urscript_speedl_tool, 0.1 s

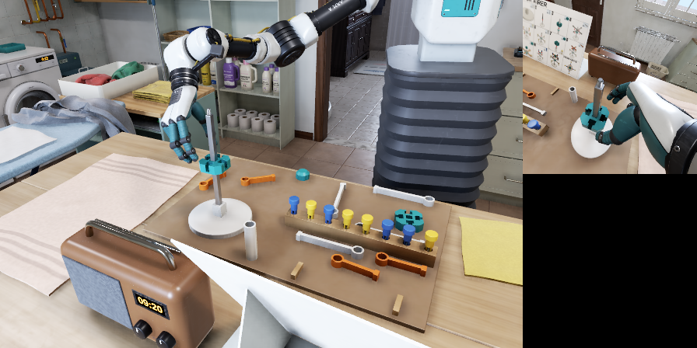R -142 360 764, 38 90 -20, -44 -2 -90, 70, tips 15 4 124, 24 89 126, 6 89 125, -10 41 65, -21 39 60. Base. Camera 553, -2 49 87, 100 4 0

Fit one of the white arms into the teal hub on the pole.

speedl(in_tool([-0.044, 0.005, -0.026, 0.00, 0.00, 0.00]), a=5)
rq_move(70)
set_thumb([0.000, 0.000, 0.000])
set_index([0.000, 0.000, 0.000])
set_middle([0.000, 0.000, 0.000])
set_ring([0.000, 0.000, 0.000])
set_little([0.000, 0.000, 0.000])
set_base([0.000, 0.000, 0.00])
